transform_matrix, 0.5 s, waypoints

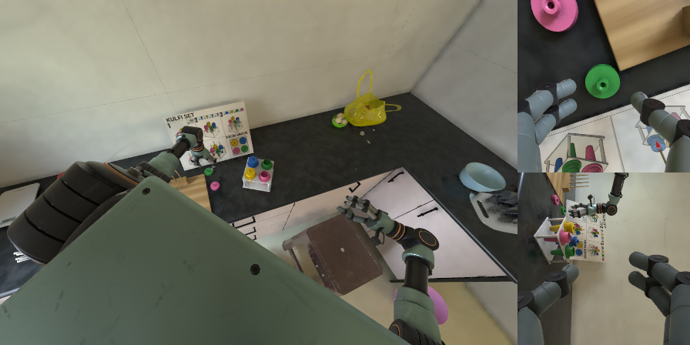R 479 -102 251, 0 100 0, 0 0 100, 52, tips 0 -35 146, 12 34 147, -12 34 147. L 421 570 64, -1 0 -100, -43 90 0, 57, tips 0 38 145, 12 -37 146, -12 -37 146. Base. Head 32 57. Camera 113 38 837, 46 29 -84, 53 -85 0
right matrix: -1.000 0.002 0.001 0.479 0.001 0.003 1.000 -0.102 0.002 1.000 -0.003 0.251; gripper: 0.052; thumb: 0.000 -0.035 0.146; index: 0.012 0.034 0.147; middle: -0.012 0.034 0.147
left matrix: -0.902 -0.431 -0.007 0.421 -0.431 0.902 0.001 0.570 0.006 0.003 -1.000 0.064; gripper: 0.057; thumb: 0.000 0.038 0.145; index: 0.012 -0.037 0.146; middle: -0.012 -0.037 0.146
base: 0.000 0.000 0.000
head: 0.557 0.995

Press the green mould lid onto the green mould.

right gripper: 0.053; thumb: 0.000 -0.036 0.146; index: 0.012 0.035 0.147; middle: -0.012 0.035 0.147
left matrix: -0.902 -0.431 -0.007 0.422 -0.431 0.903 0.000 0.569 0.006 0.003 -1.000 0.052; gripper: 0.058
